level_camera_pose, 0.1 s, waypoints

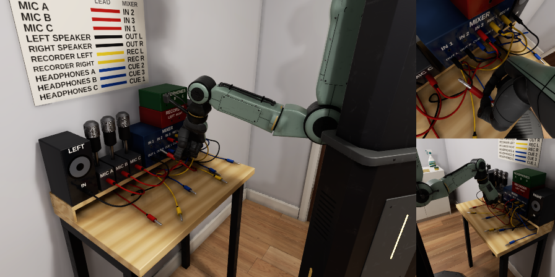R -91 421 789, -35 85 -39, 16 46 87, 0, tips 22 45 129, 26 64 131, 8 54 76, -13 51 68. Base. Camera 539, 1 39 92, 100 -2 0
R477605447465585461516546587000t500500500i500500500m500500500r500500500 B500500500

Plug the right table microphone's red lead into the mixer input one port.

R473604449452583471536549580000t501509495i501492495m500500501r500500501
